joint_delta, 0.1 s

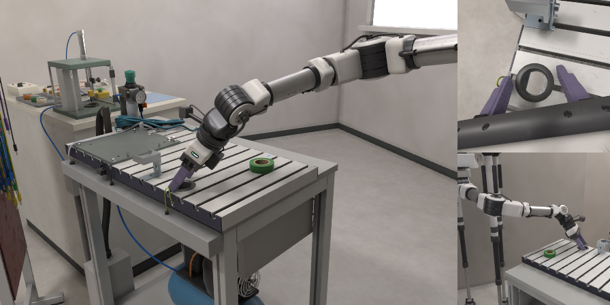R joints -36 81 -99 82 -130 58 60, 410 686 807, 20 56 -80, 94 -33 0, 69. Torso joints 634. Camera -428 572 1172, 94 0 -34, -1 -100 -3

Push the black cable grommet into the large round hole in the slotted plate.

R500502502501502502499505
